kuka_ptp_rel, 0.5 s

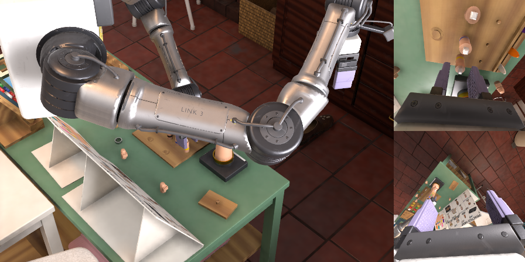R joints 75 21 -56 84 71 -115 54, 590 -122 560, 0 0 -100, 0 -100 0, 94. L joints 34 41 -96 96 36 -58 19, 295 207 62, 0 0 -100, 82 57 -1, 36. Torso joints 623. Camera 157 -1083 1350, 9 71 -69, 99 -14 -2

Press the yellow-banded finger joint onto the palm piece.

L: PTP_REL {A1 -1.66, A2 -2.44, A3 -0.01, A4 -5.75, A5 -0.35, A6 3.16, A7 -1.28}
